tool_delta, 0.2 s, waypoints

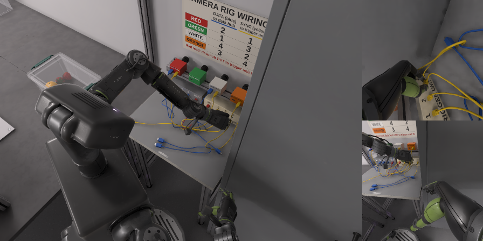R 101 950 312, -44 78 44, 71 0 70, 96, tips 15 -12 123, 21 106 124, 4 106 125, -13 107 122, -28 104 102. L 190 1011 713, 38 74 55, -82 0 58, 0, tips 15 -37 124, 16 -57 126, 7 -45 63, -10 -43 56, -22 -42 51. Base. Camera 1085, -1 81 58, 100 1 0

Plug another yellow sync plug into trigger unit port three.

L496489521500500500501t504469485i507532483m500500500r500500500l500500500 B500500500
